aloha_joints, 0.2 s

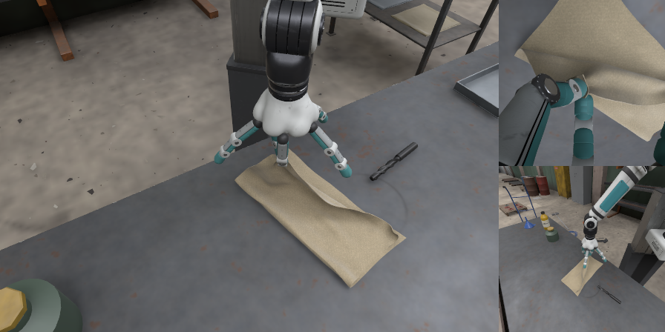R joints 89 29 114 0 37 -41, 69 -483 100, 0 0 -100, 68 -73 0, 73, tips 0 -6 145, 111 -36 130, 69 95 130, -4 9 147, -111 -36 130. Torso joints 777. Camera 144 -914 587, -20 61 -76, 96 28 -3
[1.549, 0.513, 1.983, -0.008, 0.644, -0.724, 0.46, 0.000, -0.006, 0.145, 0.111, -0.036, 0.130, 0.069, 0.095, 0.130, -0.004, 0.009, 0.147, -0.111, -0.036, 0.130, 0.777]

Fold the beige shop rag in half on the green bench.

[1.523, 0.496, 2.063, 0.008, 0.585, -0.720, 0.37, 0.000, -0.001, 0.142, 0.111, -0.037, 0.130, 0.069, 0.095, 0.130, -0.004, 0.005, 0.145, -0.111, -0.037, 0.130, 0.777]
